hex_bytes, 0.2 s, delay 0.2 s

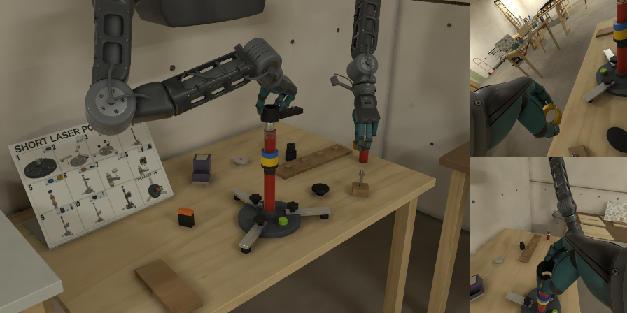R 82 454 1268, -25 89 37, 83 0 55, 42, tips 16 17 124, 24 73 125, 7 74 125, -10 43 56. L 353 601 1359, 0 100 0, -2 0 100, 42, tips 16 -17 124, 24 -73 125, 6 -74 125, -10 -43 56. Base. Camera 805, -1 42 91, 100 2 0

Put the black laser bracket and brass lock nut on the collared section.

7DA80183E800800800B87800800800800800800800800800800800800800800800800800800B7B800800800800800800800800800800800800800800800
